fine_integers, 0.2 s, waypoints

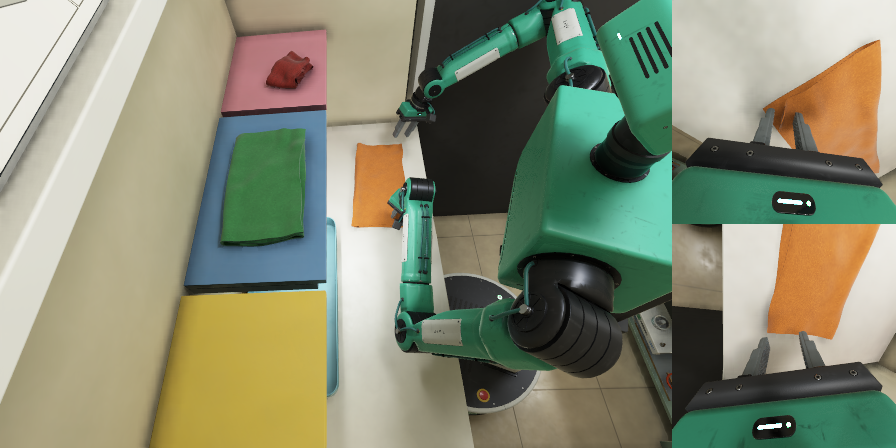R 477 -449 75, 31 24 -92, 65 65 39, 44. L 393 -133 20, 22 -9 -97, 91 -35 24, 28. Base. Camera 298 466 1027, 24 -44 -86, -93 -36 -8
47651,-44937,7462,11273,26663,5143,4402,39270,-13259,1964,24192,16590,2021,2844,0,0,0

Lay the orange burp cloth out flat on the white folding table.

47656,-44923,7460,11273,26678,5119,4402,39265,-13255,1975,24138,16711,2030,1973,2,0,-2
